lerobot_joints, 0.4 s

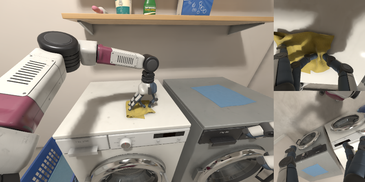R joints 160 39 87 114 121 92 146, 519 -120 1051, 16 6 -98, -35 94 0, 126, tips 0 -76 145, 23 103 129, 0 74 147, -23 103 129. L joints 152 43 51 88 -66 -76 171, 684 307 866, 0 0 -100, 73 -68 0, 13, tips 0 18 143, 23 -92 138, 0 -12 144, -23 -94 136. Torso joints 59. Camera 289 57 1211, 68 55 -48, 63 -78 0
{"right_j1.pos": 160.4, "right_j2.pos": 39.0, "right_j3.pos": 87.3, "right_j4.pos": 114.5, "right_j5.pos": 120.7, "right_j6.pos": 92.1, "right_j7.pos": 146.4, "right_grip.pos": 100, "right_thumb_x.pos": 0.0, "right_thumb_y.pos": -75.9, "right_thumb_z.pos": 145.0, "right_index_x.pos": 23.0, "right_index_y.pos": 102.9, "right_index_z.pos": 128.7, "right_middle_x.pos": 0.0, "right_middle_y.pos": 73.7, "right_middle_z.pos": 146.6, "right_ring_x.pos": -23.0, "right_ring_y.pos": 102.7, "right_ring_z.pos": 129.0, "left_j1.pos": 151.9, "left_j2.pos": 43.1, "left_j3.pos": 50.9, "left_j4.pos": 88.0, "left_j5.pos": -65.6, "left_j6.pos": -76.4, "left_j7.pos": 170.8, "left_grip.pos": 10, "left_thumb_x.pos": 0.0, "left_thumb_y.pos": 17.9, "left_thumb_z.pos": 143.3, "left_index_x.pos": 23.0, "left_index_y.pos": -91.7, "left_index_z.pos": 138.2, "left_middle_x.pos": 0.0, "left_middle_y.pos": -12.4, "left_middle_z.pos": 143.9, "left_ring_x.pos": -23.0, "left_ring_y.pos": -93.8, "left_ring_z.pos": 136.1, "t1.pos": 58.7}

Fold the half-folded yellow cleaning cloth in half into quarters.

{"right_j1.pos": 160.5, "right_j2.pos": 38.9, "right_j3.pos": 87.4, "right_j4.pos": 114.4, "right_j5.pos": 120.7, "right_j6.pos": 92.1, "right_j7.pos": 146.5, "right_grip.pos": 100, "right_thumb_x.pos": 0.0, "right_thumb_y.pos": -76.2, "right_thumb_z.pos": 145.0, "right_index_x.pos": 23.0, "right_index_y.pos": 103.1, "right_index_z.pos": 128.9, "right_middle_x.pos": 0.0, "right_middle_y.pos": 73.8, "right_middle_z.pos": 146.9, "right_ring_x.pos": -23.0, "right_ring_y.pos": 102.8, "right_ring_z.pos": 128.9, "left_j1.pos": 152.2, "left_j2.pos": 43.7, "left_j3.pos": 50.5, "left_j4.pos": 88.7, "left_j5.pos": -65.9, "left_j6.pos": -76.4, "left_j7.pos": 170.8, "left_grip.pos": 5, "left_thumb_x.pos": 0.0, "left_thumb_y.pos": 15.3, "left_thumb_z.pos": 143.2, "left_index_x.pos": 23.0, "left_index_y.pos": -88.6, "left_index_z.pos": 140.1, "left_middle_x.pos": 0.0, "left_middle_y.pos": -9.9, "left_middle_z.pos": 143.8, "left_ring_x.pos": -23.0, "left_ring_y.pos": -83.8, "left_ring_z.pos": 142.1, "t1.pos": 58.4}
